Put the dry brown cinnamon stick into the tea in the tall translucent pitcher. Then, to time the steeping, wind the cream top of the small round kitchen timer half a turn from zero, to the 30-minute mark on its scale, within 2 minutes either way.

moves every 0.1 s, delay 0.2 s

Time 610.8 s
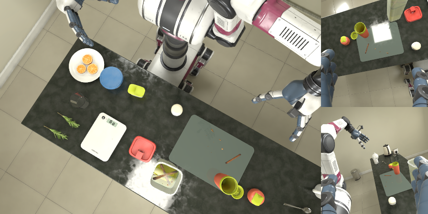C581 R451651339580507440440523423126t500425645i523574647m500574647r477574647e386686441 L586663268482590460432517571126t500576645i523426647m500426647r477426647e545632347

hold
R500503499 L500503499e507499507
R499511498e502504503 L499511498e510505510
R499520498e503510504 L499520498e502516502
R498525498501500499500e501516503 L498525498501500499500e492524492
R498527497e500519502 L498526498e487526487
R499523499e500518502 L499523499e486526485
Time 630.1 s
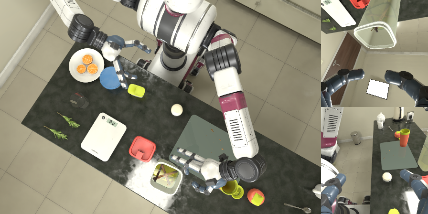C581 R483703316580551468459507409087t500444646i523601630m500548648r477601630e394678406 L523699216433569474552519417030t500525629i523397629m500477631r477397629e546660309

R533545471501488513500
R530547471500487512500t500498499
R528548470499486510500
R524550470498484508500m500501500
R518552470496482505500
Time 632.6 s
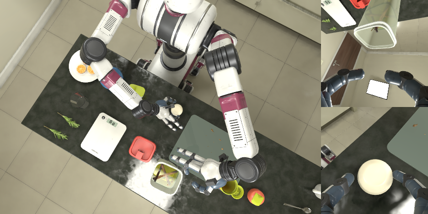C581 R517784289571570509519493402062t500456645i523602629m500536647r477602629e428714340 L523699216433569474552519416030t500525629i523397629m500477631r477397629e546660309

Rt500503500m500494499
Rt500509499i500498502m500480497r500498502
Rt500515497i500496504m500468492r500496504
Rt500519496i500494505m500466490r500494505
Rt500522495i500494505m500466489r500494505
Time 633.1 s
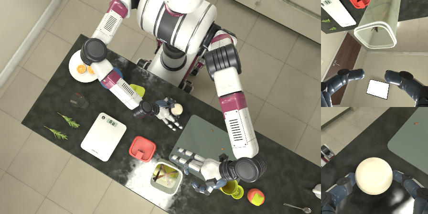C581 R517784289571570509519493402056t500461645i523601630m500534647r477601630e428714340 L523699216433569474552519416030t500525629i523397629m500477631r477397629e546660309

Ri500494505r500494505
Ri500494505r500494505
Ri500493505r500493505
Ri500493504r500493504
Ri500493504r500493504
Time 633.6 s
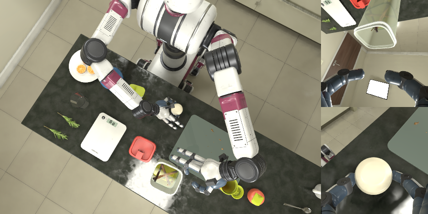C581 R517784289571570509519493402055t500461645i523592637m500534647r477592637e428714340 L523699216433569474552519416030t500525629i523397629m500477631r477397629e546660309

Ri500493504r500493504
Ri500493504r500493504e505489500
Ri500493504r500493504e513478499
Re517475499
Re519477499
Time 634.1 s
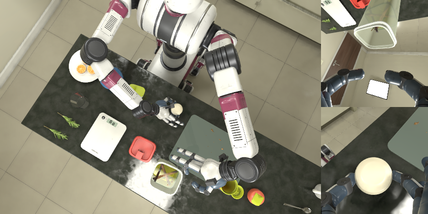C581 R517784289571570509519493402055t500461645i523581644m500534647r477581644e430710339 L523699216433569474552519416030t500525629i523397629m500477631r477397629e546660309

Re520479499
Re522480499
Re524480500
Re525482500
R500502500
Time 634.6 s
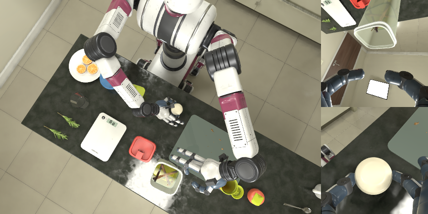C581 R517784289571570509519493402055t500461645i523579645m500534647r477579645e441698339 L523698216433569474552519416030t500525629i523397629m500477631r477397629e546660309

R500505500500501500500
R499505501500508500500
R499505502500517501500
R500505503500529501500
R501505503500538501500
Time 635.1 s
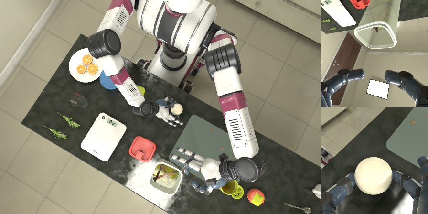C581 R517785289571570496502493400055t500461645i523579645m500534646r477579645e443694341 L523698216433569474552519416030t500525629i523397629m500477631r477397629e546660309

R501505504500542500500
R502505504500543500500
R502505504501543501500
R503505503501543501500e501522489
R504505502500543501500e516523483
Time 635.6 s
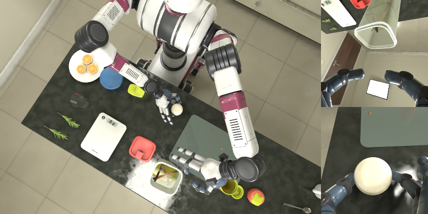C581 R518785290548571448431494427055t500460645i523579645m500533646r477579645e431693345 L523699216433569474552519416030t500525629i523397629m500477631r477397629e546660309

R504505502499542500500e530523480
R503505501500535500500e534517483
R502505500500527501500e531513487
R501505500500516501500e520509492
R500505499e509503497
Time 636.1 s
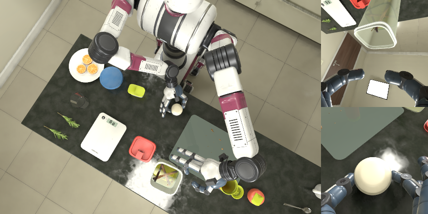C581 R518785291511571430403493478055t500460645i523579645m500533646r477579645e444702337 L523698216433569474552519416030t500525629i523397629m500477631r477397629e546660309

Re503501499
hold
Rt500517497m500473492
R499502499t500507499m500489498
R499499499t500499500m500501500
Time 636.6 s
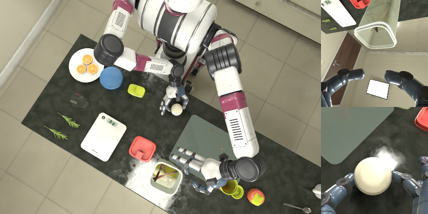C581 R518785291508571429402493483055t500460645i523579645m500533646r477579645e446702337 L523698216433569474552519416030t500525629i523397629m500477631r477397629e546660309

Rt500498500m500502500
Rt500498500m500503500
Rt500497500m500504500
R501499499500499500500t500494500i500511494m500509500r500511494
R500499499500492500500t500494500i500514492r500514492
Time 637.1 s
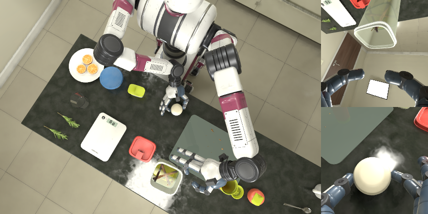C581 R518784291507571430402493483062t500456644i523579645m500536646r477579645e446701337 L523698216433569474552519416030t500525629i523397629m500477631r477397629e546660309

R499500499500483499500t500497500i500514492r500514492
R497500499500472499500t500501500i500511492r500511492
R496500498500463500500i500508494r500508494
R496500497500458500500i500508493r500508493
R497500497500457499500i500508493r500508493
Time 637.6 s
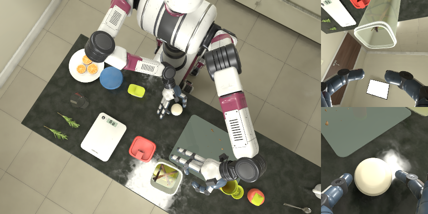C581 R518784290533571438416493447073t500453645i523595636m500544646r477595636e434699341 L523698216433569474552519416030t500525629i523397629m500477631r477397629e546660309

R498500496500457499500i500504497r500504497
R498499495500457499500i500504496r500504496
R498498495501457499500r500503497
R498499496501458500500i500502498
R498500498501465500500
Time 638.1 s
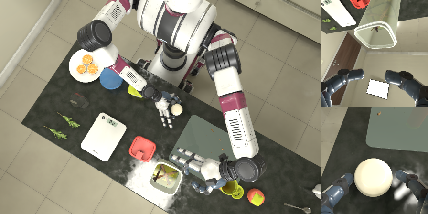C581 R517784289570570485486493401072t500454644i523602630m500544646r477602630e440688344 L523698216433569474552519416030t500525629i523397629m500477631r477397629e546660309

R500501499501474500500
R501500500500485500500
hold
hold
hold
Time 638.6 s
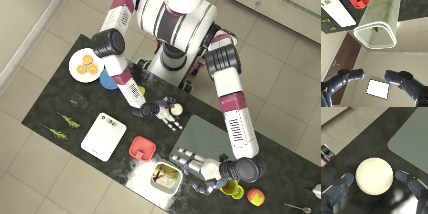C581 R517784289570571509519493402072t500454644i523603629m500544646r477603629e448693340 L523698216433569474552519416030t500525629i523397629m500477631r477397629e546660309

R500501500t500504500m500496500
Rt500512500m500488500
Rt500512500m500488500
Rt500512500m500488500
Rt500502500m500496500
Rt500509499i500496504m500483497r500495504
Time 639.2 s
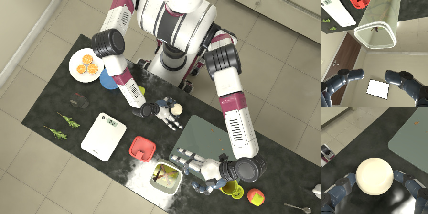C581 R517784289570570509519493402058t500462645i523602629m500537647r477603629e448693340 L523698216433569474552519416030t500525629i523397629m500477631r477397629e546660309

Rt500517496i500494505m500471492r500494505
Rt500520495i500494505m500468490r500494505
Rt500523495i500494505m500467490r500494505
Ri500494505r500494505
Ri500493505r500493505
Ri500494504r500493504
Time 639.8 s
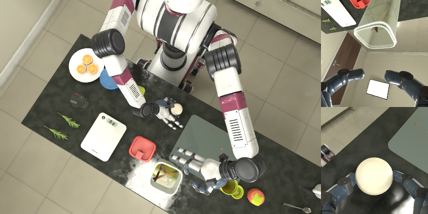C581 R517784289570570509519493402055t500462645i523595635m500535646r477595636e448693340 L523699216433569474552519416030t500525629i523397629m500477631r477397629e546660309

Rr500493504
Ri500495503r500493504
R500502500i500495503r500493504
R500505500500501500500i500495503r500493504
R500505501500508500500
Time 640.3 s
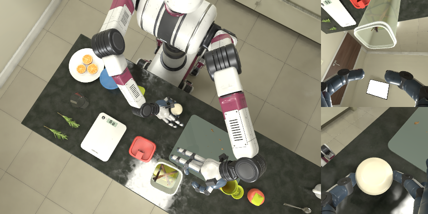C581 R517784289570570509519493402055t500462645i523587641m500535646r477584642e448694339 L523698216433569474552519416030t500525629i523397629m500477631r477397629e546660309

R500505502500517500500i500497501r500496502
R501505502500528500500
R502505503500538501500
R502505504500543501500i500496502
R503505504500543501500
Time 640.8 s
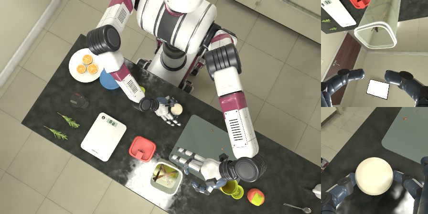C581 R517785290570570487488493401055t500462645i523582643m500535646r477579645e440689344 L523698216433569474552519416030t500525629i523397629m500477631r477397629e546660309

R502506504501542501500
R502505503501543501500e490542487
R503505502500544501500e515533481
R503505502500543500500e535523479
R502505501500535500500e538514483
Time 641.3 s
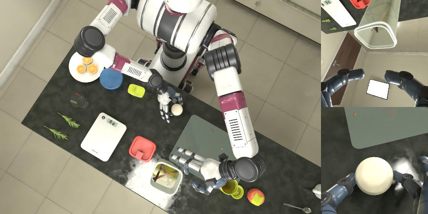C581 R518785291539571441421494439055t500462645i523579645m500535646r477578645e431703341 L523699216433569474552519416030t500525629i523397629m500477631r477397629e546660309

R501505500500526501500e533508488
R500505500500515501500e521505493
R499505500500506501500e509505496
hold
hold
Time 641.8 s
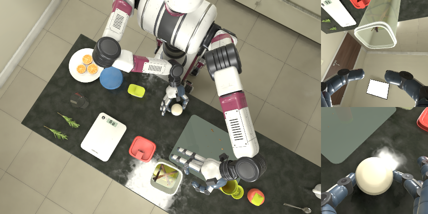C581 R519785291508570429402494483055t500462645i523578645m500535646r477578645e444707336 L523699216433569474552519416030t500525629i523397629m500477631r477397629e546660309

R499502499t500518496i500499500m500473493
R499499499t500507499m500489498
Rt500499500i500501500m500501500
Rt500498500i500501500m500502500
Rt500497500m500503500
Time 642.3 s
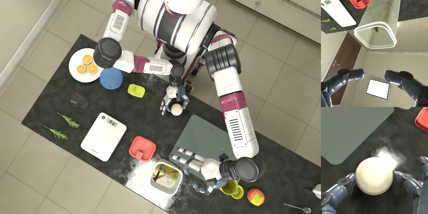C581 R519784291507571430402493483057t500461645i523578645m500536646r477578645e444707336 L523699216433569474552519416030t500525629i523397629m500477631r477397629e546660309

R499498500t500496500m500503500
R499490502500499500500t500489500i500511494m500511500r500511494
R500481505500497500500t500481500i500514492m500518500r500514492
R502472515500492500500i500514492m500517500r500517489
R502468525500486500500i500512492r500513491
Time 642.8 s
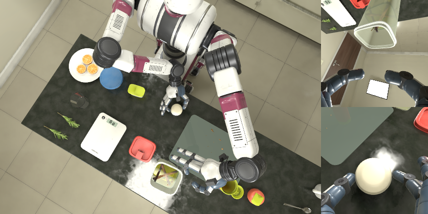C581 R518780292509570430402493481077t500452645i523586641m500547647r477586641e442703337 L523698216433569474552519416030t500525629i523397629m500477631r477397629e546660309

R502470535501480500500i500509493m500505500r500511492
R502475539501477500500r500507494
R503482535500480500500i500504497
R503489527500484500500i500504496r500501499
R502495515501491500500r500504496
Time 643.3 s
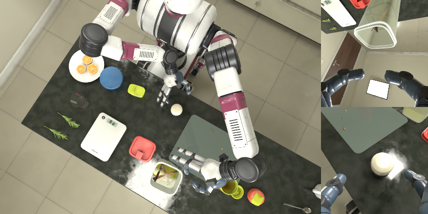C581 R520766309531570436414493450099t500441645i523598634m500558647r477600632e430692346 L523698216433569474552519416030t500525629i523397629m500477631r477397629e546660309

R500499505501497499500i500504497r500504496
Rr500504496
Rr500502498
hold
hold
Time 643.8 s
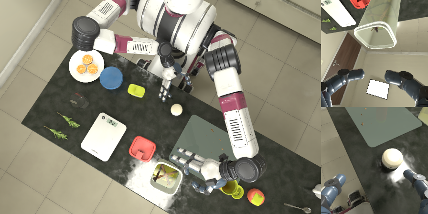C581 R521764313536571439418494443100t500440645i523603629m500558647r477598633e427691348 L523698216433569474552519416030t500525629i523397629m500477631r477397629e546660309

hold
Rr500502498
hold
hold
Rr500505496
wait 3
Rr500502498
hold
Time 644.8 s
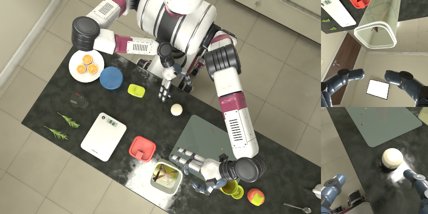C581 R521764313536571439418494443100t500440645i523603629m500558647r477601631e427691348 L523698216433569474552519416030t500525629i523397629m500477631r477397629e546660309

hold
Rr500503498
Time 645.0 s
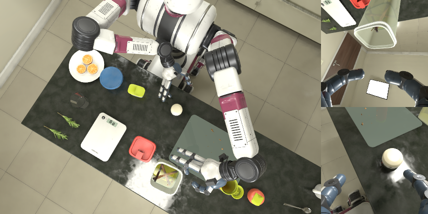C581 R521764313536571439418494443100t500440645i523603629m500558647r477601631e427691348 L523699216433569474552519416030t500525629i523397629m500477631r477397629e546660309

hold
Rr500502498
done
